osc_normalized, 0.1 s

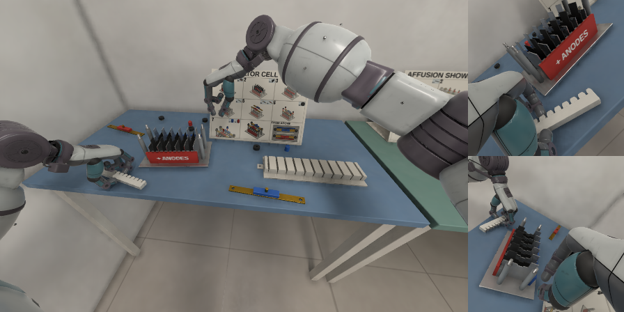R 729 282 176, -6 11 -99, -16 98 11, 0, tips 21 45 153, 25 72 155, 9 54 93. L 449 534 6, 0 0 -100, -100 -4 0, 12, tips 24 -35 133, 26 -79 135, 9 -55 79. Camera 257 31 418, 71 28 -65, 37 -93 0

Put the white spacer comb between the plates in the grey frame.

[0.000, 0.000, 0.000, 0.000, 0.000, 0.000, 1.00, 0.000, 0.000, 0.000, 0.000, 0.000, 0.000, 0.000, 0.000, 0.000, 0.000, 0.000, 0.026, 0.000, 0.000, 0.000, 1.00, 0.000, 0.000, 0.000, 0.000, 0.000, 0.000, 0.000, 0.000, 0.000]
